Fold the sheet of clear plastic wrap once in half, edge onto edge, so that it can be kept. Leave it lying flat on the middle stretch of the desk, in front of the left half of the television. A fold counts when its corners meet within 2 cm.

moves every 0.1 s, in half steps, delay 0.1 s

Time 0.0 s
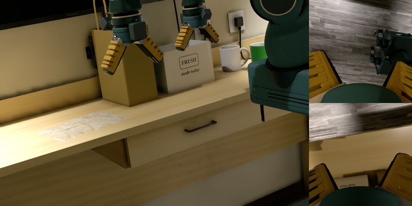C515 R518566649500600500414500449087e576466616 L474556540500600500586500551087e517440512

hold
R500504500 L500504500
R500516500e500516500 L500516500e500516500
R500534500e500534500 L500534500e500534500
R500550500e499548502 L500550500e497548501
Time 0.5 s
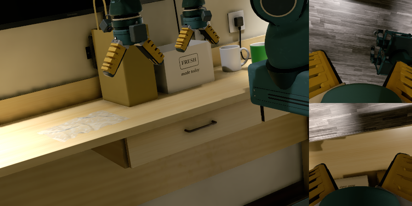C515 R518570649500600500414500448087e576469616 L474559540500600500586500551087e517443513

R500554500e497550501 L500554500e494550503
R500550500e497548501 L500550500e495546501
R500546500e500544500 L500544500e499544502
R500542500e500544500 L500542500e500544500
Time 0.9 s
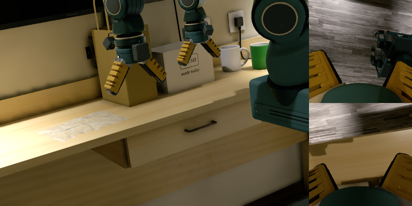C515 R518580649500600500414500448087e576479616 L474570540500600500586500552087e516453513

R500542500e500542500 L501542503e500544500
R500542500e500544500 L501544498e500544500
R500536500e503540499 L500538500e505540499
R500526500e504532498 L500526500e512534495
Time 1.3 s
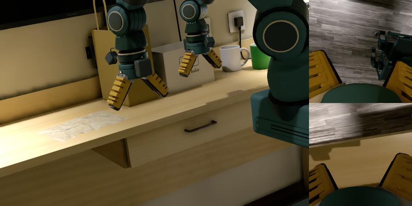C515 R518589649500600500414500449087e576488616 L474578540500600500586500551087e516461513

hold
hold
hold
hold
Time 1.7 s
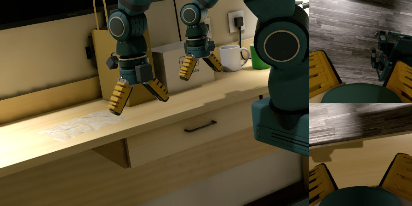C515 R518590649500600500414500448087e576490616 L474579540500600500586500551087e518464512

hold
L491500534500510500460
L481502572500520500460
L472504599500526500460
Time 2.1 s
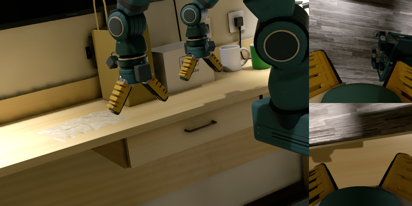C515 R518590649500600500414500448087e576490616 L471580549500600500590500544073e514465515

L469504605500528500460
L470504606500530500469
L469506607500530500500
L470508610500530500500
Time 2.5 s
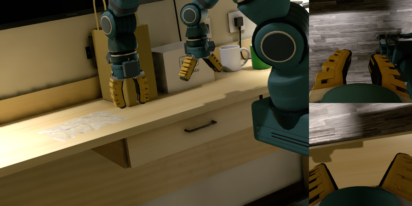C515 R518590649500600500414500448087e576490616 L466580568500600500596500527032e504470524

L470510610502530501500
L470512606502530501500
L469512605502532501500
L469514607500534500500
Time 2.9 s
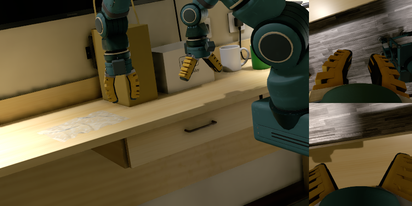C515 R518590649500600500414500448087e576490616 L459583590500600500600500505032e495479537

L470516606500534500500
L470518606502536501500
L470520606502538501500
L471522601502538501500
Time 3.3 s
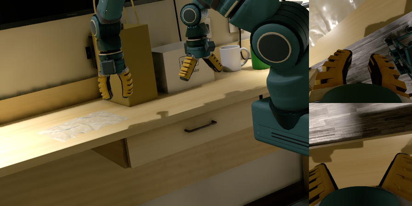C515 R518590649500600500414500448087e576490616 L452587614501600500597499476032e487491551

L473522593502538501500e474570559
L475522585502540501500e479570555
L477524575499538502500e486568552
L481524568501538503500e489564549
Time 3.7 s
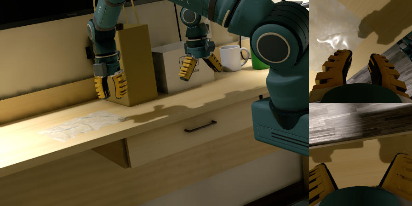C515 R518590649500600500414500448087e576490616 L448591630501600500588499453032e483505563

L484524558502538501500e495558544
L487524546502540501500
L490524536500538500500
L494524522500534500500
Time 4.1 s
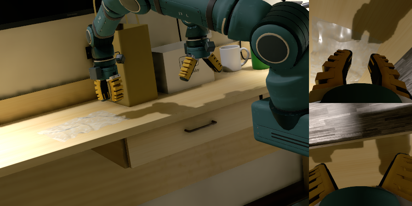C515 R518590649500600500414500448087e576490616 L445596640500600500572499431032e482516571

L496520511502528501500
L498512503502518501500
hold
hold
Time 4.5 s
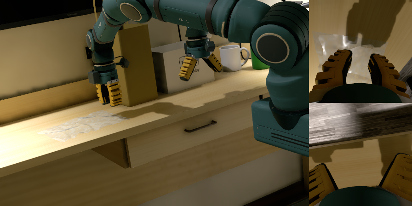C515 R518590649500600500414500449087e576490616 L444598641500600500562500422032e482519572

hold
L500518500
L500538500
L500552500
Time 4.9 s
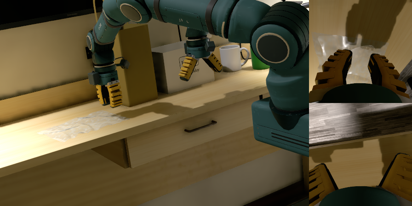C515 R518590649500600500414500448087e576490616 L444602641500600500562500422032e482521572

L500546500
L500534500
L500526500
hold
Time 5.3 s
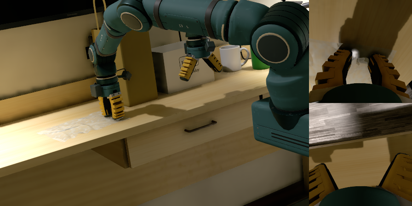C515 R518590649500600500414500448087e576490616 L444609641500600500562500422032e481526574

L500510500
hold
hold
hold
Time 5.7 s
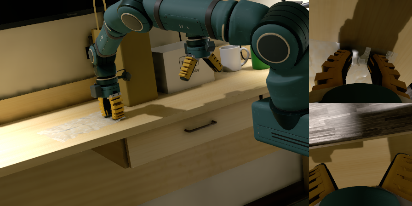C515 R518590649500600500414500448087e576490616 L444609642500600500562500422031e481526574

L515508495500502500500
L531508490
L544508489498504499500
L549508492498506499500
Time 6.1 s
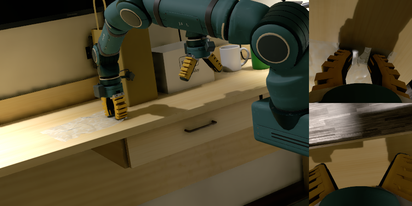C515 R518590649500600500414500448087e576490616 L449609640500600500561500421031e481522572

L551506495498508499500
L553506496500506500500
L553506501500506500500
L553506505498506499500
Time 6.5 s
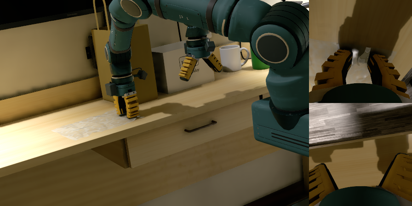C515 R518590649500600500414500448087e576490616 L460609640499600500557501418031e483516572

L552506510498506499500
L551506512
L550506513500506500500
L548506517
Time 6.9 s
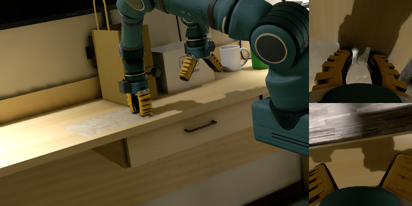C515 R518590649500600500414500448087e576490616 L470609643499600500554501416031e486513574

L544506516499504497500
L536506514499504497500
L523506509
hold
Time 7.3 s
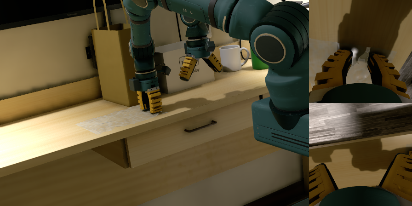C515 R518590649500600500414500448087e576490616 L476609645500600500552500415031e488513577

hold
hold
R495500497500512500460 L501492498
R490500497500524500460 L498480496
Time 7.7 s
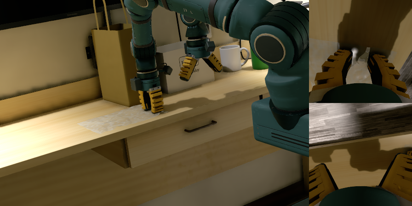C515 R517590648500600500412500453087e576490616 L476608645500600500552500415032e488512577

R485500494500534500460 L492470493
R483500493500536500500 L490466489
R481502489500538500460 L486468485
R479502488500538500500 L483472481e491484476
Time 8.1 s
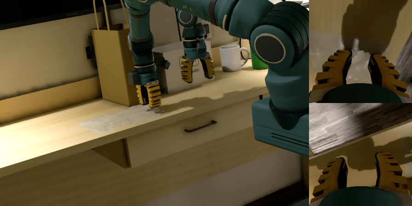C515 R514590647500600500404500474048e573491613 L474602643500600500552500415032e488508573

R477502489500538500500 L478474478e488484472
R474502489500538500500 L476478474e490484473
R472504488500538500500 L471478471e491484472
R472502488500538500500 L470484468
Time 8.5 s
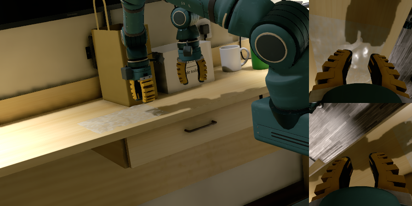C515 R509590644500600500400500501032e568493609 L469598638500600500552500415032e486505568

R472504488500538500500 L466484466
R470504487500536500500 L466488464
R469504486500536500500 L462488462
R469504486502538501500 L462490459
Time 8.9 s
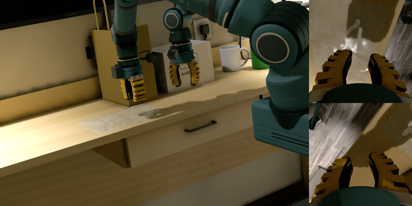C515 R503591642500600500404500527032e563497605 L462595631500600500552500415032e484502562

R468504488502538501500 L462492459
R469506486500538500500 L458494457
R469506486500538500500 L456498456
R469506489500538500500 L456500456
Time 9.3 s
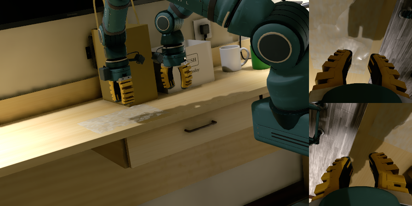C515 R496592639500600500416500555032e559501601 L453594621500600500552500415032e482501555

R469506489500538500500 L458500457
R470508487500536500500 L460502458
R470508487500538500500 L458502457
R471506490500536500500 L460504458
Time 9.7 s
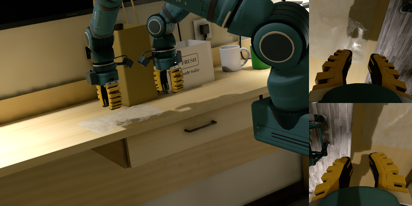C515 R490594637501600500431500573032e555506597 L445594613500600500552500415032e480501550

R476506490500534500500 L464504463
R481506493502528501500 L471506471
R489504496499518502500 L482502483
L492502493
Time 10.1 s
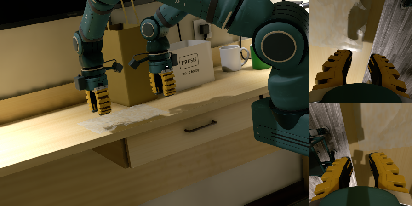C515 R486595635500600500447500585032e552510596 L439595607501600500552500415032e478502546

hold
L500500500
R500504500 L500502500
R501518498 L500516500
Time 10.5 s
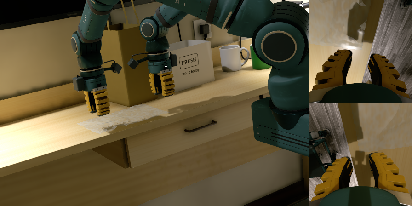C515 R486595635500600499448500585032e552510596 L439595607500600500552500415032e478502546

R501534498 L502534501
R499546497 L503546499
R498550499 L503550499
R500544500 L502544501
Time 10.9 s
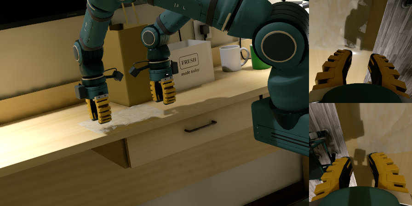C515 R486604635500600499448501585032e550515597 L440604607500600500552500415032e477506548

R500538500 L500538500
R500528500 L500528500
R500522500 L500522500
hold
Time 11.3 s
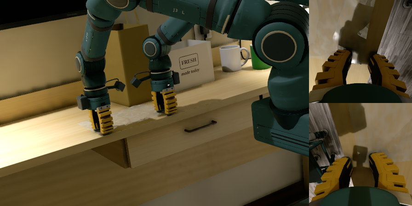C515 R486609635500600499448500585032e549519597 L440609607500600500552500415032e475510549

R500506500
R500506500501500498500 L501506498
hold
hold
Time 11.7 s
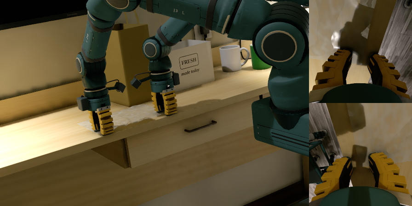C515 R486609635500600501448500585032e549519597 L440609607500600501552501415032e475510549

R500506500498500499467 L500506500498500499467
hold
hold
hold
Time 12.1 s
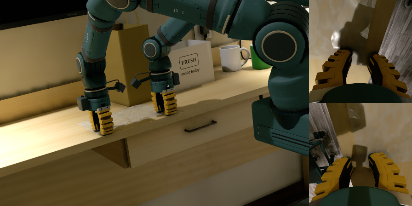C515 R486609635500600500448500585028e549519597 L439609607500600500552500415030e475510549

hold
hold
R501504498500500500500
hold
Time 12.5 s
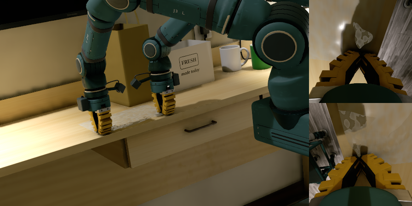C515 R486610635500600500448500585000e549519597 L439610607500600500552500415000e475510549

hold
R502504501
hold
hold
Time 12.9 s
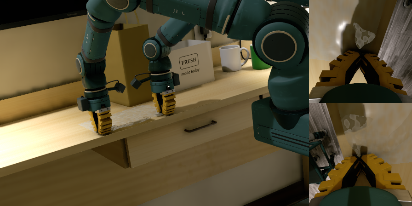C515 R486610635500600500448500585000e549519597 L439610607500600500552500415000e475510549

R510494483 L513494482
R520482466 L523482465
R529472447 L530472448e512452456
R529466450 L530468448
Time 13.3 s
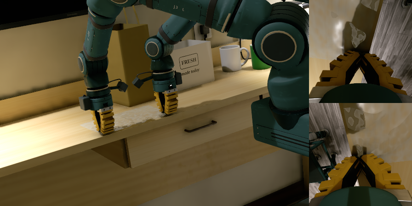C515 R490607629500600500448500585000e551512593 L443607601500600500552500415000e477504545

R513458478501500503500 L514458476500502500500
R493450512500500507500 L493450512
R477460542501500510500 L476458544
R468476558502500508500 L467476560
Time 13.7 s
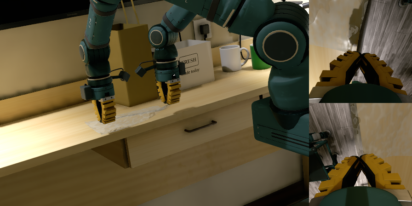C515 R489598629495600501448497585000e554505592 L443598601500600500552500414000e479499542

R463494564501500505500 L462492566
R462504566500500507500 L462504566
R465512560500500507500 L465512560
R470514552501500505500 L470516552
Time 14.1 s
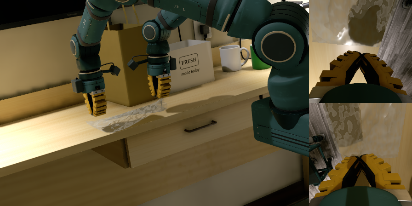C515 R482598642491600501448494585000e552514601 L436598614500600500552500414000e477509552

R482512531 L480512530
R493506512501500503500 L493506512
R500500500
hold
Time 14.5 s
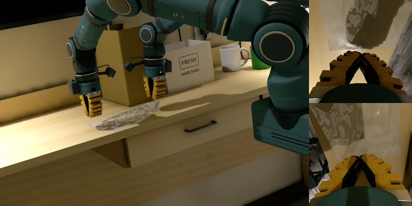C515 R480599646489599502448493585000e551519604 L433599618500600500552500414000e476513556

hold
hold
hold
R492502518501500505500 L492502518
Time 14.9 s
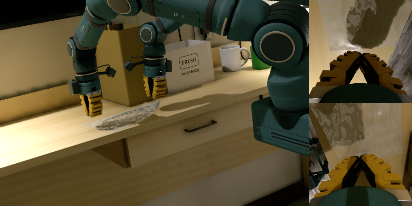C515 R480599646489599502448493585000e551519603 L433599618500600500552500414000e476513555

R484504539501500510500 L482506538
R480508551500498512500 L477510551
R480510551502498513500 L477510551
R479516548504498514500 L478514550
